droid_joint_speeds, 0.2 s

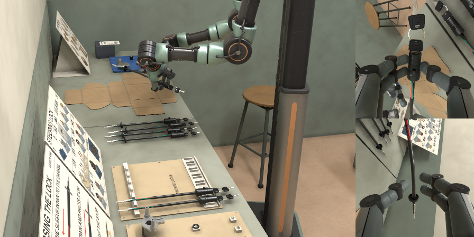R joints 0 0 74 86 -60 -109, 508 -40 198, 47 86 -20, -1 24 97, 16, tips 0 -17 146, 12 16 146, -12 16 147. L joints 4 -2 86 40 -100 -117, 404 66 165, -16 -67 -73, 46 60 -66, 15, tips 0 16 144, 12 -16 145, -12 -17 146. Torso joints 931. Base. Camera 212 1824 804, 7 -91 -41, -100 -8 1

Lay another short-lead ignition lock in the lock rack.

[0.00, 0.00, 0.00, 0.00, 0.00, 0.00, 0.87, 0.000, 0.000, 0.000, 0.000, 0.000, 0.000, 0.000, 0.000, 0.000, 0.00, 0.00, 0.00, 0.00, 0.00, 0.00, 0.99, 0.000, 0.005, 0.005, 0.000, 0.000, 0.000, 0.000, 0.004, -0.007, 0.000, 0.000, 0.000, 0.00]
